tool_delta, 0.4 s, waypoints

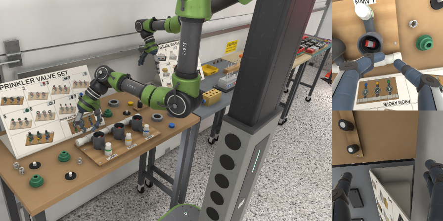R -32 621 1550, 0 100 0, -73 0 68, 126, tips 0 -75 146, 12 74 147, -12 74 147. L -251 683 968, -4 100 -2, -84 -4 -54, 25, tips 0 19 146, 12 -13 146, -12 -33 147. Camera 792, 5 50 86, 99 -11 0

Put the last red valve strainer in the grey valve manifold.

R500500500500500500500 L494512501491498534501t500500500i500500500m500500500
